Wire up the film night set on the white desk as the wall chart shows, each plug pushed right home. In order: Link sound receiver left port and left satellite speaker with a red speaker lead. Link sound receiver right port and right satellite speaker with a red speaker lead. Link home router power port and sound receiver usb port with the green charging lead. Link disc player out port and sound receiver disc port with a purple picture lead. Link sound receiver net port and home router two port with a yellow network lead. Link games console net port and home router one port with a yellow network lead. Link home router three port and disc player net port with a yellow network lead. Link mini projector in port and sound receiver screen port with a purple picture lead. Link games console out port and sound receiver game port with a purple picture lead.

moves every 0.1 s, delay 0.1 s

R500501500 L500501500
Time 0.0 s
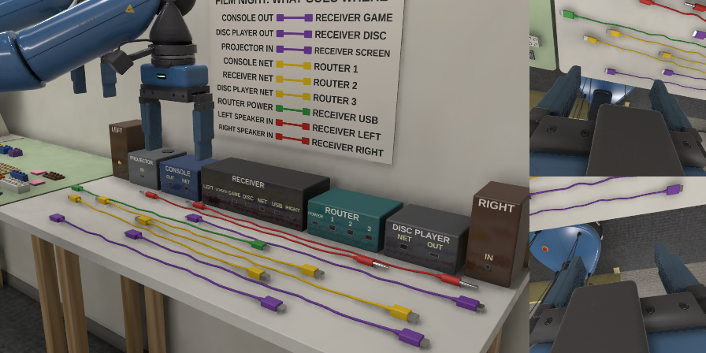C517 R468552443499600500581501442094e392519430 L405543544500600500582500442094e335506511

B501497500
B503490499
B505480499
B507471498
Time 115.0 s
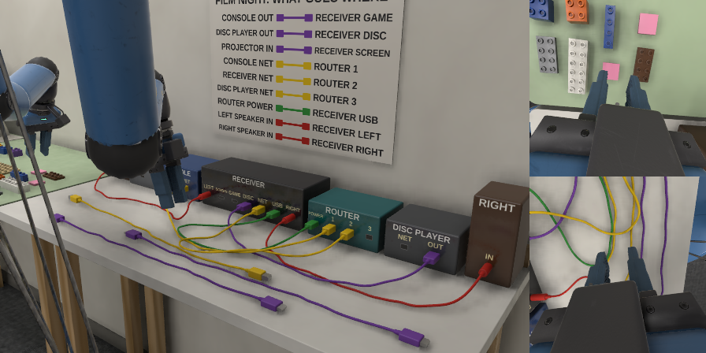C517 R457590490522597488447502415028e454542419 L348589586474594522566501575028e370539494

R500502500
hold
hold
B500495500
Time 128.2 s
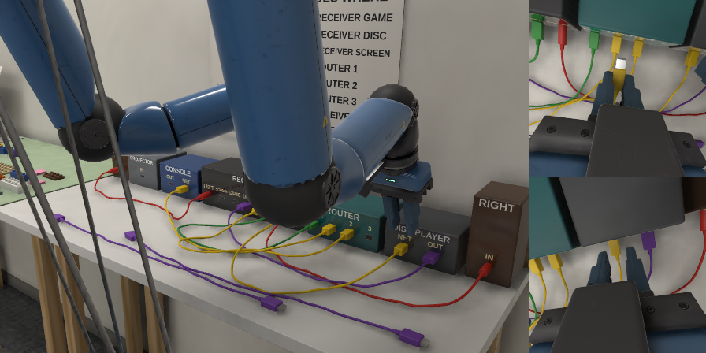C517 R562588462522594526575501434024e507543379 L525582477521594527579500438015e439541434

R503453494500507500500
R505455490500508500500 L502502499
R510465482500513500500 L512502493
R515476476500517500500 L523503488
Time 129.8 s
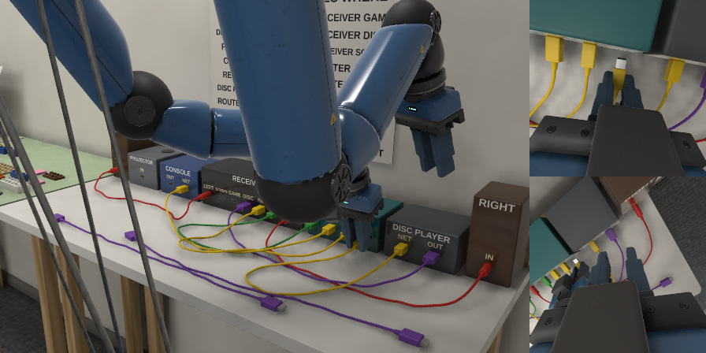C517 R569560448530594517547501412024e510542380 L543602471521594527579500439015e455533435

L500502501
L501501502
L503501503
L503501503
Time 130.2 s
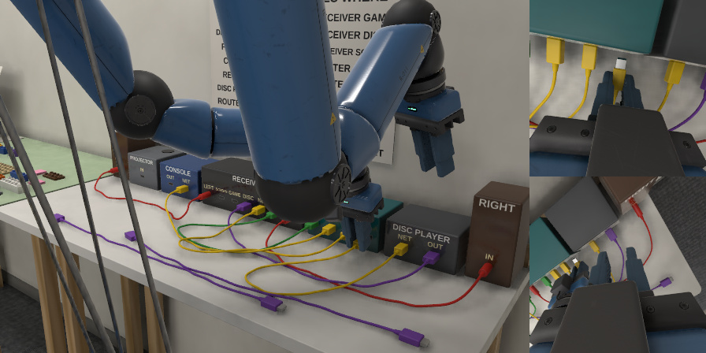C517 R569560448530594517547501412024e510542380 L544602471521594527579500439015e456533435

L503501504500500499500
L503502504
L503502504
L503501504
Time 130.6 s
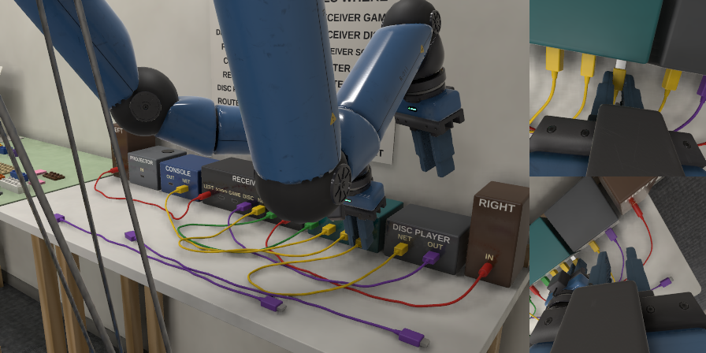C517 R569560448530594517547501412024e510542380 L545602473522594527579499439015e457532436

L503502504
L504502505
L505502505
L505502506
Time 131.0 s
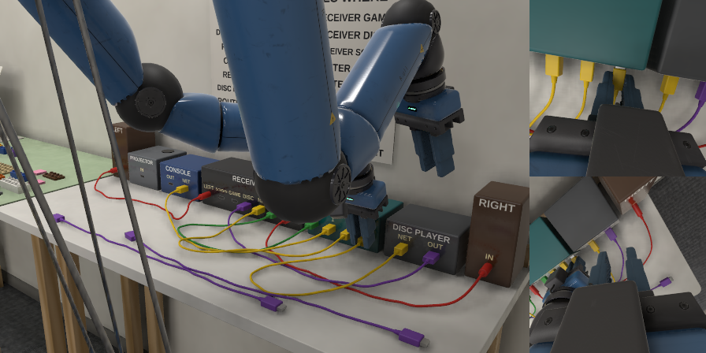C517 R569560448530594518547501412024e510542380 L546602474521594527579499439015e459530437

L505503507
L506503508
L506502507
L506502508
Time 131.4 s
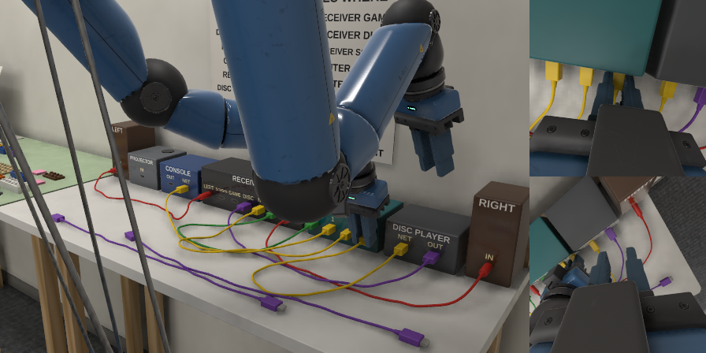C517 R569560447530594518547501412024e510542380 L547602475521594527579500439015e461529438

L507502510
R502503502500500500500 L509502511
R502503502 L502503502500500500500
L502502501501500499500
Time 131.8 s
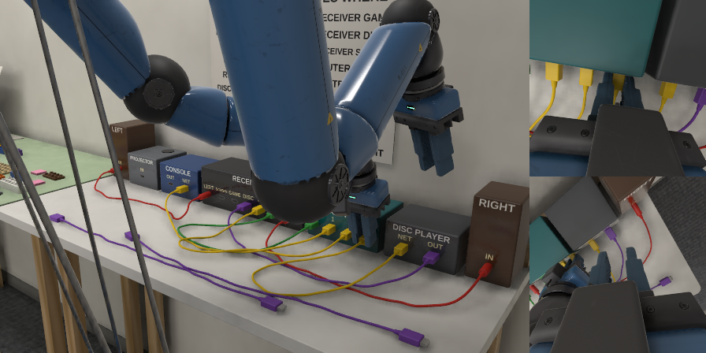C517 R569559447530594518547502412024e510542380 L547602475520595526579500439015e462528439

hold
L502502502
hold
hold
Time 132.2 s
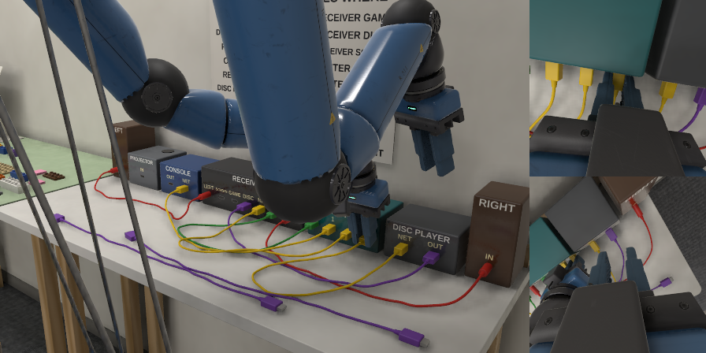C517 R569560448530594518547502412024e510542380 L547602475520594526579500439015e461529438

L502502503501500499500
L502502503501500499514
L502502502501500499509
hold
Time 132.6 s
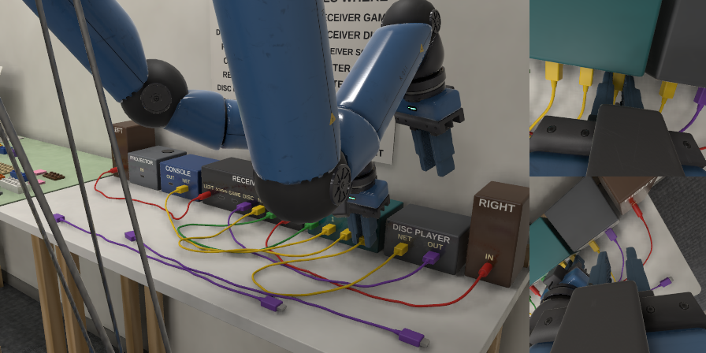C517 R569560448530594518547502412024e510542380 L547602475521594527579500439015e461529438

hold
R501503499500501500508 L500500500500499500500
R504506491500504500500 L496489496500495500500
R508509480500509500500 L491479492499490500508
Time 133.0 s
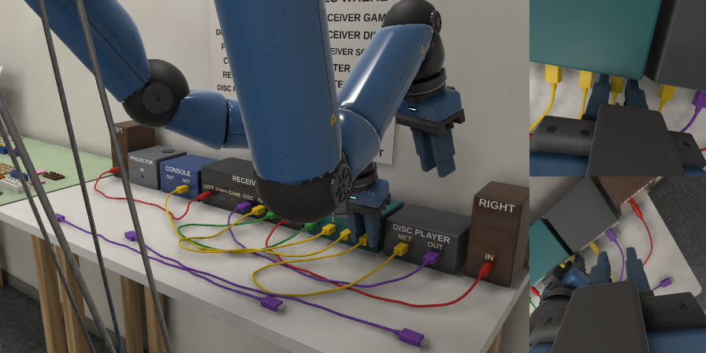C517 R570560447530594517546502411024e510542380 L547601476521594528580500440024e461529438

R513513470500513500500 L481478492499484500500
R517515464500516500500 L472482494499478501500
R519518461499518500500 L465490495498475501500
R521520461499518500500 L462497496498474500500
